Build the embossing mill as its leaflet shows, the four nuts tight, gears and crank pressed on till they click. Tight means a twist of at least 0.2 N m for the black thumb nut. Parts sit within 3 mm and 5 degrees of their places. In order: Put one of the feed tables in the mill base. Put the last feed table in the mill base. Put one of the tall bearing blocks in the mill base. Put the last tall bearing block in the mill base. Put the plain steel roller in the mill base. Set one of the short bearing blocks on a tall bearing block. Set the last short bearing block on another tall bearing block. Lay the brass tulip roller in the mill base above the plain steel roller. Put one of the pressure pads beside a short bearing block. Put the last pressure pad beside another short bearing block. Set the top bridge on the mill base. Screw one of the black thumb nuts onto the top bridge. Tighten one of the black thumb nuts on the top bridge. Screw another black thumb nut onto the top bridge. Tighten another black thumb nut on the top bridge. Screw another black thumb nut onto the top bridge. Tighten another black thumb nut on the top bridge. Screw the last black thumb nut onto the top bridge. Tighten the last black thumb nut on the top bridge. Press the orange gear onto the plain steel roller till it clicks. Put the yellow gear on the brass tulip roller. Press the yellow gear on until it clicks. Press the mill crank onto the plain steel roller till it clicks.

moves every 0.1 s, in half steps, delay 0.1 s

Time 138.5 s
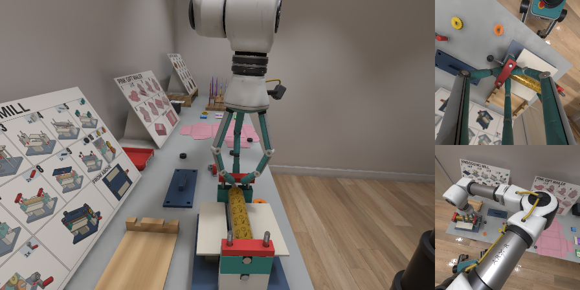C522 R514555348499600500504500400020t500479699i512508698m488508698e532451429

hold
R502508496
R502516496
hold
R503508499
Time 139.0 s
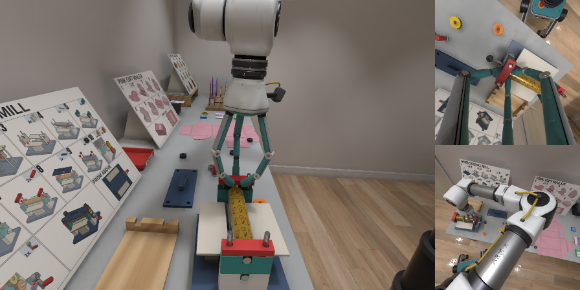C522 R514557348499600500504500400020t500479699i512508698m488508698e531452428

R503502499
hold
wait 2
Rt500505499i500497500m499497500
Rt500499500i499500500m500499500
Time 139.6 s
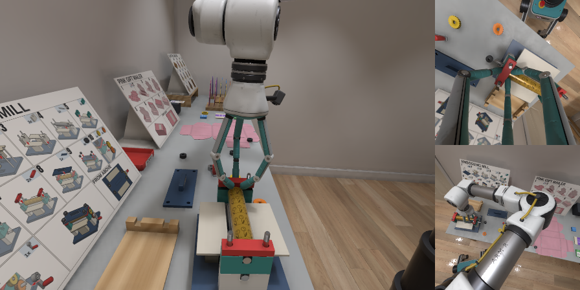C522 R514558348499600500504500400020t500479699i512508698m488508698e531452428

Ri501500500m499500500
Rt500499500i502501500m498501500
Rt500499500i503501500m497501500
Rt500498500i504501500m497502500
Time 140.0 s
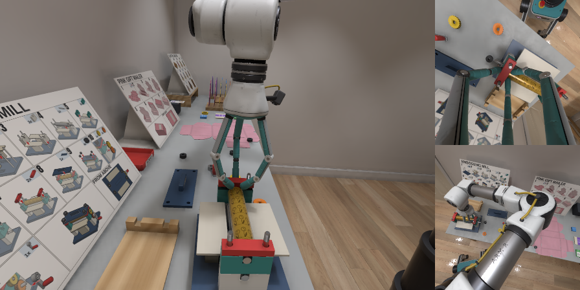C522 R514558348499600500504500400022t500477699i512509698m488508698e531452428

Rt500491500i511505501m489506501
Rt500491500i512506501m488506501
Rt500495500m490505501
Ri505503500
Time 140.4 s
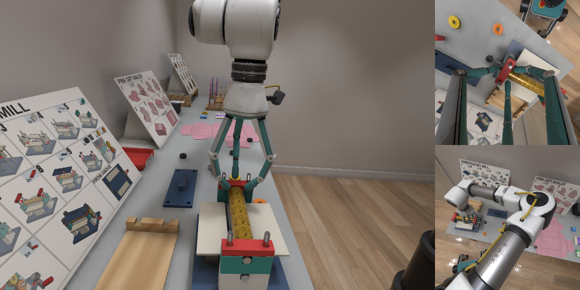C522 R514558348499600500504500400042t500469699i522513699m478513699e531452428

Ri502501500m498501500
hold
R503482499
R502456501500498500500
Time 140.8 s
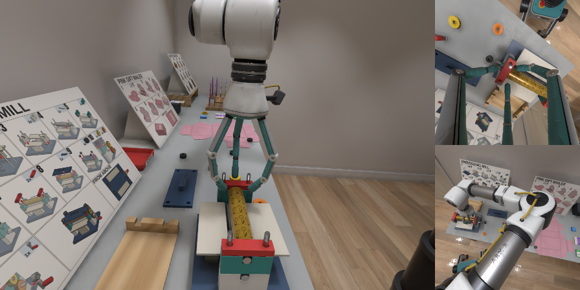C522 R514558348499600500504500400050t500468699i527516699m473516699e531452428

R492426511500486500500
R478406529500464500500
R456412551501440498500
R441438570501418498500
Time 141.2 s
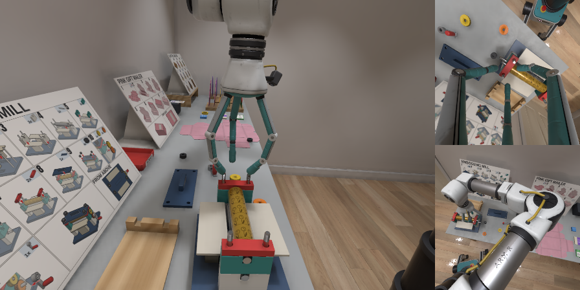C522 R512547350499600500514500401050t500468699i527516699m473516699e533449431

R430464583501402498500e536482551
R426482590502394501500
R423490590502390501500
R423496592502390501500
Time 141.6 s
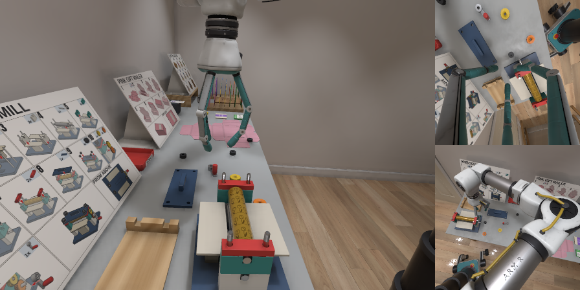C522 R501541363500600500561500421050t500468699i527516699m473516699e539446439

R423502592500390500500
R423512592500390500500
R432536584500400500500
R445572568502416501500
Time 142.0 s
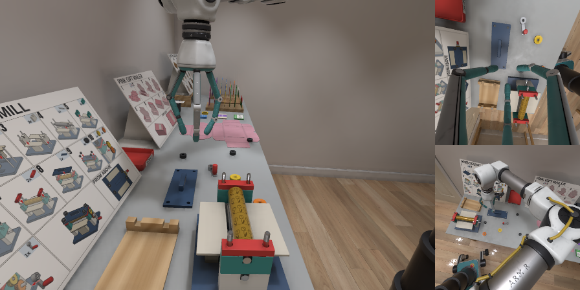C522 R488542378500600500595499468050t500468699i527516699m473516699e543446444

R461606547502440501500e492530489
R478630527
R492630511
R501614503
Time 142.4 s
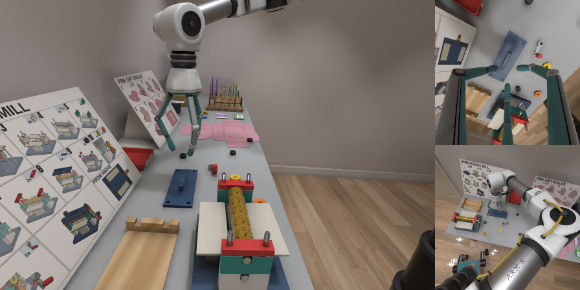C522 R482559385501600500600499499050t500468699i527516699m473516699e542451442

R502582501
R503546499
hold
R504506497499500502500
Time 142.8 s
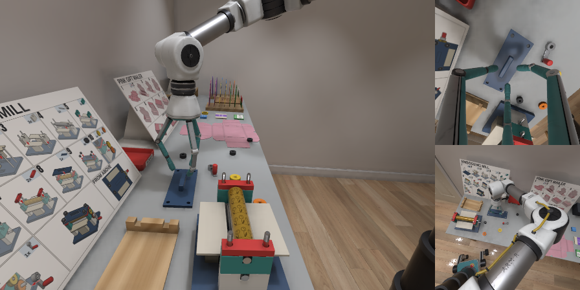C522 R482572386501600500600499501050t500468699i527516699m473516699e539456439

hold
hold
hold
R504520500
R505544503
